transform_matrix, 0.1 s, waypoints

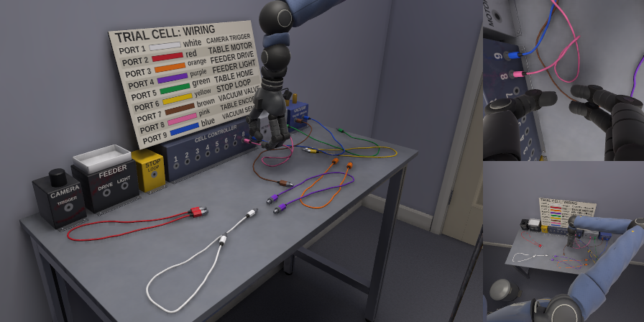R 652 -473 79, 13 -8 -99, -85 51 -15, 19, tips 0 -21 158, 15 20 160, -15 20 160. Camera 330 552 505, 33 -85 -41, -93 -36 0
matrix: -0.517 -0.846 0.129 0.652 -0.856 0.510 -0.082 -0.473 0.003 -0.153 -0.988 0.079; gripper: 0.019; thumb: 0.000 -0.021 0.158; index: 0.015 0.020 0.160; middle: -0.015 0.020 0.160

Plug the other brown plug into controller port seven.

matrix: -0.176 -0.977 0.121 0.634 -0.984 0.175 -0.016 -0.456 -0.005 -0.122 -0.993 0.078; index: 0.015 0.021 0.160
